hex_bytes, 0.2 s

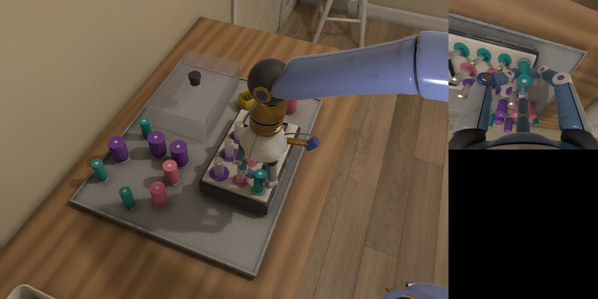R 70 661 478, 0 100 0, -63 0 -78, 19, tips 0 -16 146, 16 10 146, -15 9 146. Base. Camera 780, -1 77 64, 100 1 0

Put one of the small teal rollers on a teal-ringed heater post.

7FC7F4800800800800F5280073285A90188D88D6F389A89A800800800
